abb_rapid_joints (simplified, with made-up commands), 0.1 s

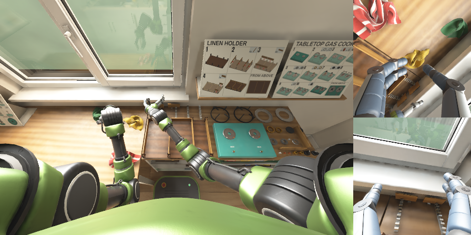R joints -40 19 77 5 -28 85, 679 169 1005, 96 0 -29, 7 -97 24, 126, tips 0 -74 145, 12 72 146, -12 72 147. L joints 12 -4 133 -23 -78 -159, 475 364 1042, 20 16 -97, 75 61 26, 32, tips 0 31 146, 12 -18 147, -12 -18 146. Torso joints 687. Base. Head 0 58. Camera 102 2 1678, 53 0 -85, 0 -100 0
T_ROB_R: MoveAbsJ [-39.6,19.2,77.0,4.8,-28.3,85.0], v10, fine, tool0;
T_ROB_R: g_MoveTo 126.1;
T_ROB_R: Set_thumb [0.0,-73.6,145.3];
T_ROB_R: Set_index [11.5,72.0,146.4];
T_ROB_R: Set_middle [-11.5,72.0,146.7];
T_ROB_L: MoveAbsJ [11.8,-3.8,133.2,-22.6,-78.4,-158.9], v10, fine, tool0;
T_ROB_L: g_MoveTo 31.9;
T_ROB_L: Set_thumb [0.0,30.9,145.5];
T_ROB_L: Set_index [11.5,-18.3,146.7];
T_ROB_L: Set_middle [-11.5,-17.9,146.5];
Set_torso [686.9];
Set_base [0.0,0.0,0.0];
Set_head [-0.1,58.0];

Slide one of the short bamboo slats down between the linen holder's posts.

T_ROB_R: MoveAbsJ [-38.9,21.2,76.1,8.0,-28.2,92.3], v150, fine, tool0;
T_ROB_R: g_MoveTo 125.7;
T_ROB_R: Set_index [11.5,72.2,146.8];
T_ROB_R: Set_middle [-11.5,72.4,146.5];
T_ROB_L: g_MoveTo 31.5;
T_ROB_L: Set_thumb [0.0,31.5,145.7];
T_ROB_L: Set_index [11.5,-19.0,146.8];
T_ROB_L: Set_middle [-11.5,-17.8,146.5];
Set_base [0.1,0.0,0.0];
